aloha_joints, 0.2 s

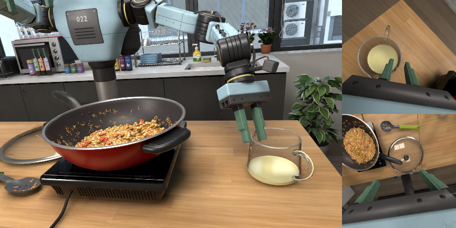R joints 106 3 -71 74 -78 113 -104, 421 27 433, 0 0 -100, 0 -100 0, 110. L joints 54 61 -57 57 66 -53 28, 559 618 101, 47 20 -86, 52 -85 9, 30. Torso joints 420. Camera 1081 549 349, -92 -20 -34, -19 98 -8
[0.950, 1.063, -0.991, 0.995, 1.151, -0.921, 0.497, 0.27, 1.858, 0.060, -1.240, 1.298, -1.369, 1.973, -1.814, 1.00, 0.420]

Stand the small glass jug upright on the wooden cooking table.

[0.938, 1.131, -0.981, 1.115, 1.148, -0.962, 0.555, 0.27, 1.858, 0.060, -1.240, 1.299, -1.369, 1.973, -1.814, 1.00, 0.420]
